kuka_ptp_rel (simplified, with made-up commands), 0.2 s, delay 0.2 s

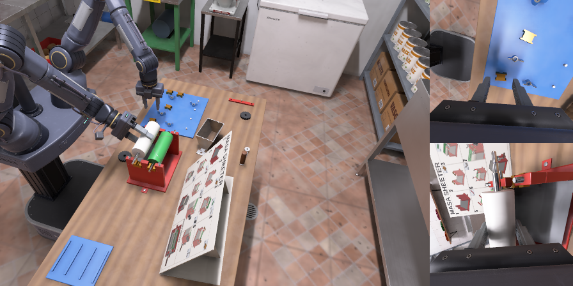R joints -31 39 -4 123 46 -46 -126, 530 -46 153, 86 3 -50, -50 -2 -86, 51. L joints 3 29 6 111 -33 46 -52, 428 211 83, 0 0 -100, 98 20 0, 44. Torso joints 504. Base. Camera 908 -680 933, -13 67 -73, 96 27 8

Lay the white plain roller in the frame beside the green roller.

R: PTP_REL {A1 0.34, A2 0.69, A3 0.05, A4 0.09, A5 -0.84, A6 -0.52, A7 0.84}
R: GRIP(41.0)
